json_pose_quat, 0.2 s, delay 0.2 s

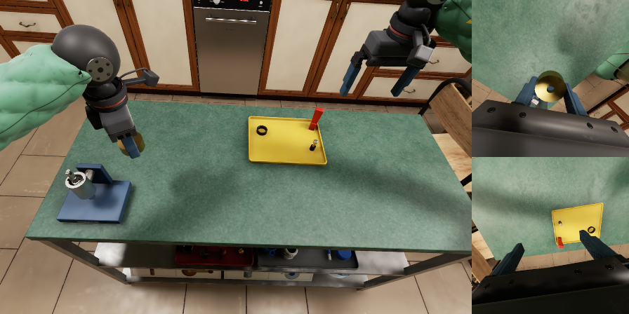R 722 -159 280, 0 0 -100, 0 100 0, 110. L 653 374 186, 0 -1 -100, -91 -41 0, 51. Camera 301 181 619, 58 -7 -81, -5 -100 5
{"right": {"position": [0.722, -0.159, 0.280], "rotation": [0.001, 0.000, -1.000, 0.001], "gripper": 0.110}, "left": {"position": [0.653, 0.374, 0.186], "rotation": [0.003, 0.839, -0.544, 0.004], "gripper": 0.051}}

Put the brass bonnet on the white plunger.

{"left": {"position": [0.625, 0.442, 0.202], "rotation": [0.003, 0.858, -0.514, -0.002], "gripper": 0.048}}
